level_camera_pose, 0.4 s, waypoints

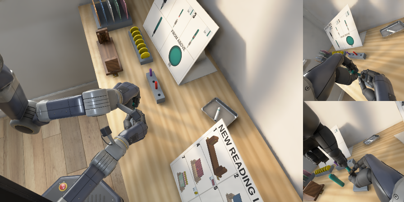R -113 817 469, -13 34 93, 99 0 14, 2, tips 15 34 124, 16 58 125, 6 45 62, -10 43 56, -22 42 51. L -112 755 465, 1 100 8, -47 8 -88, 0, tips 15 -38 124, 24 -53 126, 6 -53 125, -10 -42 56, -22 -42 51. Base. Camera 1666, -5 84 54, 100 6 0
R472704367487534593599500514002t500500500i500500500m500500500r500500500l500500500 L472689366501600508453508412000t500500500i500500500m500500500r500500500l500500500 B500500500

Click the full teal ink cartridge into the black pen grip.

R472704367487534593599500514000t502531486i506471485m500500501r500500499l500500499 L472688366501600508453507412000t500492497i499504498m500504498l501501501
